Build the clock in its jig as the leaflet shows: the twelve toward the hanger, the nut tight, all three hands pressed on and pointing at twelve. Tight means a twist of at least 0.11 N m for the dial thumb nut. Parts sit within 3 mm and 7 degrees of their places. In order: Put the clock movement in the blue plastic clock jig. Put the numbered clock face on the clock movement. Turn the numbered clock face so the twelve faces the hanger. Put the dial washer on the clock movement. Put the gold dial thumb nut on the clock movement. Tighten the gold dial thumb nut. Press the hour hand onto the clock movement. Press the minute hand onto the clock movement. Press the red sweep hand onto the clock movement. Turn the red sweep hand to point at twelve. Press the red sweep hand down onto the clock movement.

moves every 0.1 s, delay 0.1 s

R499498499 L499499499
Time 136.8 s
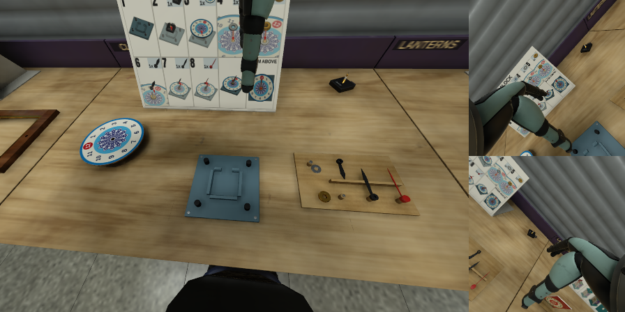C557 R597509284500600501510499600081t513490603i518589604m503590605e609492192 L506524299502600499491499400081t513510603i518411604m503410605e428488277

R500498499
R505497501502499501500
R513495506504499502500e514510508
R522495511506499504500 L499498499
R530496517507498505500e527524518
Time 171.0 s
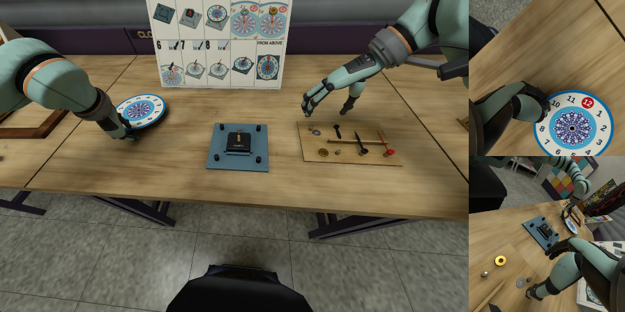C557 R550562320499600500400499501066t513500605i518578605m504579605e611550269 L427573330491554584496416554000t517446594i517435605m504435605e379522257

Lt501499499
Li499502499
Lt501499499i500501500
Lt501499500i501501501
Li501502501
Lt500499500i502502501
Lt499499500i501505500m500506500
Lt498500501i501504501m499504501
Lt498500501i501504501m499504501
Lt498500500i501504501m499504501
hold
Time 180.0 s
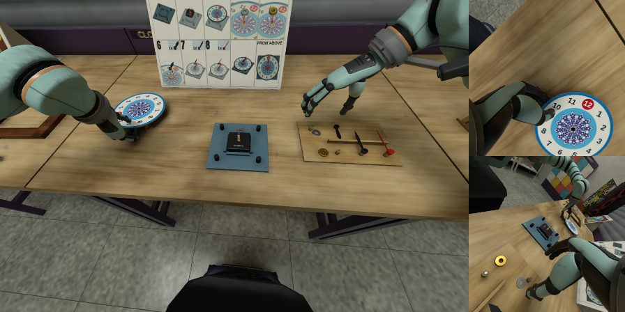C557 R550562320499600500400499501066t513500605i518578605m504579605e611550269 L426573330490549586496413549015t514460602i518431605m503433605e378522256

L499499501504500500500
L499499501
L499499502502500500500m499498501
L499499504m499497501
L499498504m499496501
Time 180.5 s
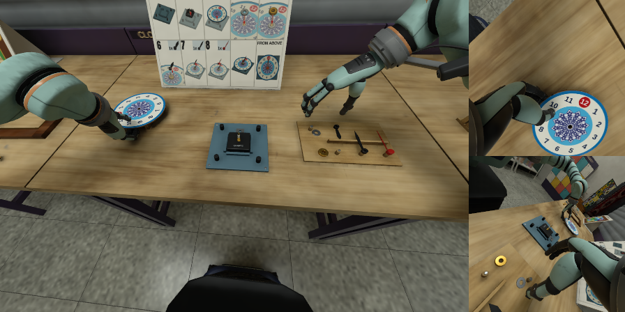C557 R550562321499600500400499501066t513500605i518578605m504579605e611550269 L425573331490545589496411545015t514460602i518431605m503434605e377523255

L500499504501500500500m499495500
L500499504
L500499503501500501500m500496500
L499499503m501496500
L499499502501500500500m502497500
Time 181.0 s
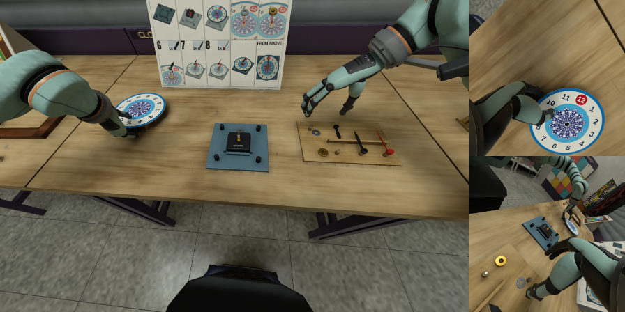C557 R550562321499600500400499501066t513500605i518578605m504579605e611550269 L425573334490544589497410544016t514460602i518431605m503433605e378523256

Li499500500m502498500
Lm502499500
Lm501499501
Lm500499501
L500498499502500501500m499499501
L500497499504500501500m498499500
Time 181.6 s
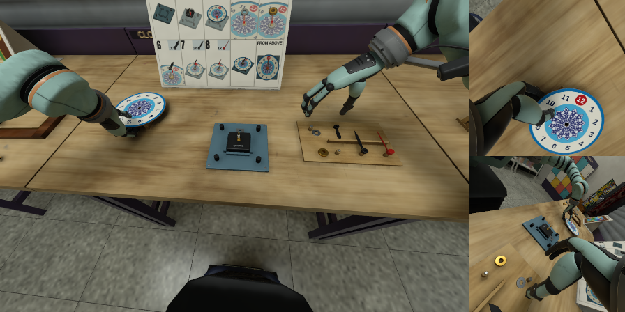C557 R550562320499600500400499501066t513500605i518578605m504579605e611550269 L425573334490543590496410543015t514460602i517431605m504433606e378523256

L501497498505500500500m497500500
L501496498505500500500
L500496498505500500500m500500499
L500497498504500500500
L500498498503500500500
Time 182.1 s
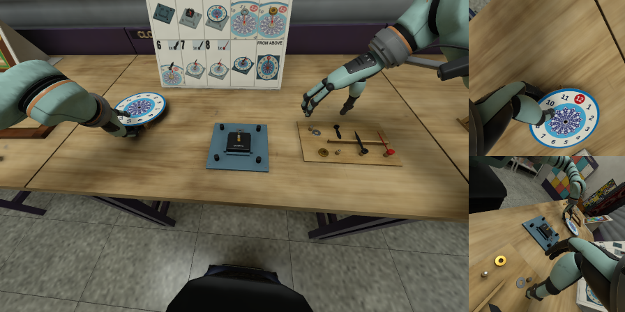C557 R550562320499600500400499501066t513500605i518578605m504579605e611550269 L425572333490535593497406535016t514460602i517431605m502433605e377523254

Lm501501500
hold
hold
Lt503487493i500504500
hold
Lt503488492
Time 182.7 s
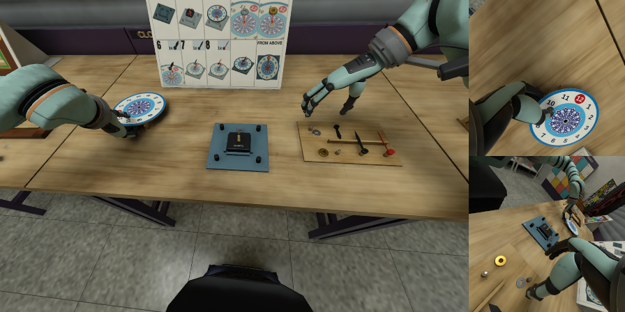C557 R550562320499600500400499501066t513500605i518578605m504579605e611550269 L425572333490534594497406534008t516454599i517433605m503433605e377523253

Lt503488491
Lt502489491
Lt502490490i501501500
Lt502490490i501503500
Lt502490489i501505500
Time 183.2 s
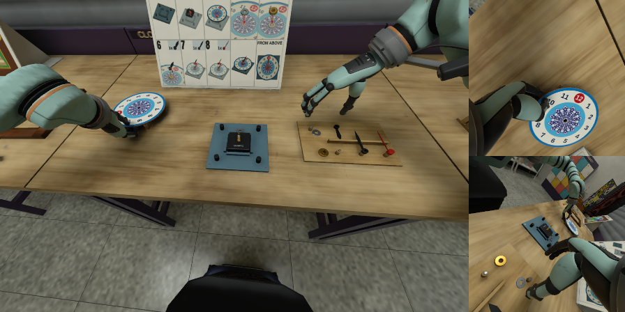C557 R550562320499600500400499501066t513500605i518578605m504579605e611550269 L425572333490534594497406534000t519441589i518432605m503432605e377523253

Lt502491489i501505500m501504500
Lt502491489m501506500
Lt505492490i500504500
hold
Lt499504504i500501500m499502499
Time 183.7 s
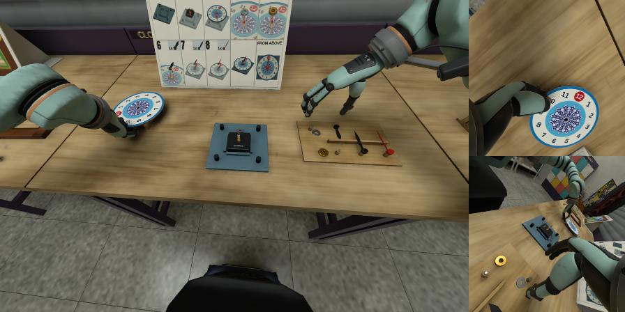C557 R550562320499600500400499501066t513500605i518578605m504579605e611550269 L425571333490534594497406534000t525439585i520430605m504432606e376523254

L500499499500500500500t496510509m498501499
Lt500510509i500501500m498500499
Lt504510508m498500499
Lt503502502m499501499
Lt501498499m501501500
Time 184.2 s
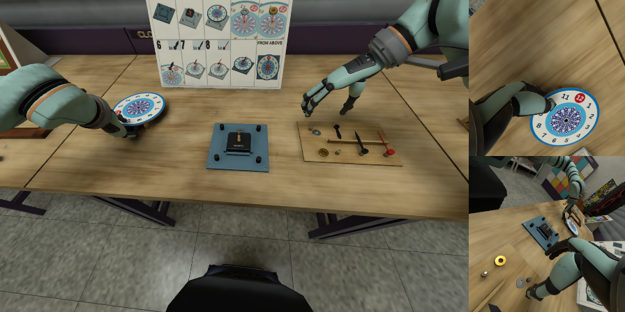C557 R550562320499600500400499501066t513500605i518578605m504579605e611550269 L425572333490534594497406534005t527450595i519431605m502433605e377523254

hold
Lt500496497
Lt501497497m501500500
Lt505498497
Lt506498498m501501501
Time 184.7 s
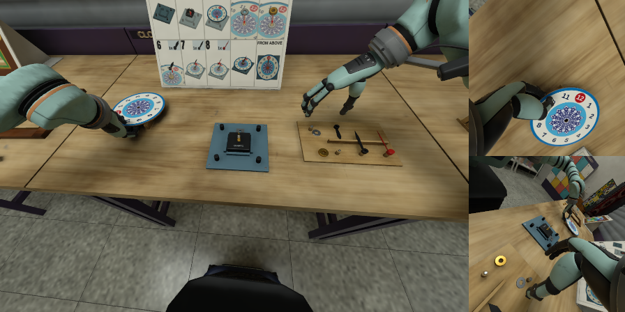C557 R550562320499600500400499501066t513500605i518578605m504579605e611550269 L425572333490534594497406534000t527445592i519431605m503433605e377523254

hold
Lt504499499
Lt499508506m500503500
Lt502506503m499503499
Lm498501499
